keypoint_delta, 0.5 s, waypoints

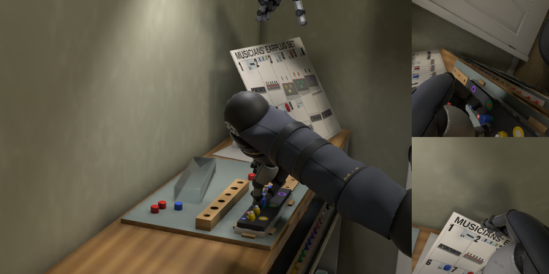R 174 102 1406, 0 100 0, -74 0 68, 96, tips 15 -12 123, 21 106 124, 4 106 125, -13 107 122, -28 104 102. L 115 397 1034, -20 94 28, -72 5 -69, 3, tips 14 -33 124, 16 -58 125, 7 -44 65, -10 -43 57, -21 -41 52. Camera 446, 1 27 96, 100 -3 0

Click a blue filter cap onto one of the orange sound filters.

R500500500 L500496500503499503497500496t502496499i501504499m500499498r500500499l500499499
